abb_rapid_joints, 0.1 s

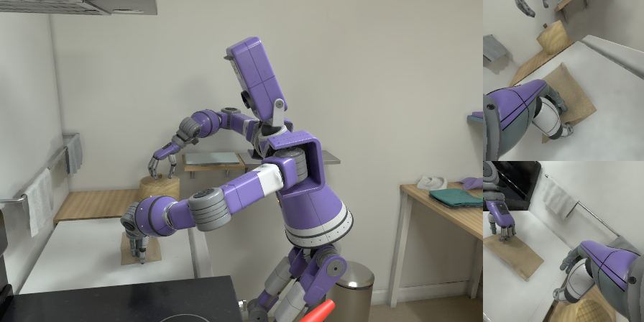R joints 124 76 -96 131 64 -59 47, 462 -221 198, 8 3 -100, 96 27 9, 40, tips 14 19 124, 21 74 126, 4 74 126, -13 75 122. L joints 102 38 -100 82 113 -44 -53, 525 80 15, 0 0 -100, -14 99 0, 29, tips 15 -25 125, 21 -68 125, 4 -68 125, -13 -69 122. Torso joints 448. Base. Camera 380 1310 724, -15 -95 -29, -99 15 2
T_ROB_R: MoveAbsJ [123.6,76.2,-96.3,131.3,64.4,-59.1,47.1], vmax, fine, tool0;
T_ROB_R: g_MoveTo 39.8;
T_ROB_R: Set_thumb [14.3,19.3,124.3];
T_ROB_R: Set_index [21.2,74.0,125.6];
T_ROB_R: Set_middle [3.8,74.1,125.5];
T_ROB_R: Set_ring [-12.5,74.7,121.7];
T_ROB_L: MoveAbsJ [102.2,38.0,-100.2,82.0,113.5,-44.2,-53.0], vmax, fine, tool0;
T_ROB_L: g_MoveTo 28.7;
T_ROB_L: Set_thumb [15.1,-24.6,124.6];
T_ROB_L: Set_index [20.8,-68.1,125.4];
T_ROB_L: Set_middle [3.8,-68.5,125.1];
T_ROB_L: Set_ring [-12.6,-69.0,121.7];
Set_torso [448.2];
Set_base [0.0,0.0,0.0];

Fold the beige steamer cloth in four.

T_ROB_R: MoveAbsJ [123.6,76.2,-96.3,131.3,64.5,-59.2,47.1], vmax, fine, tool0;
T_ROB_R: g_MoveTo 39.5;
T_ROB_R: Set_thumb [14.5,19.2,124.3];
T_ROB_R: Set_index [21.2,73.5,125.5];
T_ROB_R: Set_middle [3.8,73.6,125.5];
T_ROB_R: Set_ring [-12.5,74.1,121.6];
T_ROB_L: MoveAbsJ [102.1,38.1,-100.4,82.2,113.2,-44.1,-52.8], vmax, fine, tool0;
T_ROB_L: g_MoveTo 20.3;
T_ROB_L: Set_thumb [15.1,-32.6,122.6];
T_ROB_L: Set_index [20.8,-64.1,124.4];
T_ROB_L: Set_middle [3.8,-66.5,124.1];
T_ROB_L: Set_ring [-12.6,-63.0,121.7];
Set_base [0.0,-0.3,0.0];
